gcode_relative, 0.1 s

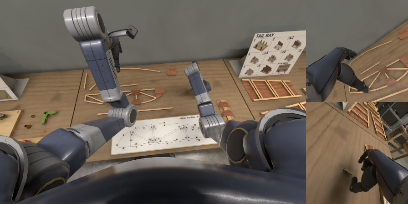R 487 -373 43, 0 0 -100, -25 -97 0, 30, tips 16 16 108, 16 78 109, 6 44 74, -10 40 66, -21 39 60. L 506 106 353, 0 0 -100, -100 0 0, 96, tips 15 12 123, 21 -106 124, 4 -106 125, -13 -107 122, -28 -104 102. Base. Head -6 63. Camera 97 -7 716, 45 -4 -89, -10 -100 0

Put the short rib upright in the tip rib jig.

T1 G91 G1 X0.0 Y0.0 Z0.0 A0.0 B0.0 C0.0 S52.9
T1 M100 (thumb) -1.7 -9.5 4.9
T1 M100 (index) 0.2 8.5 3.7
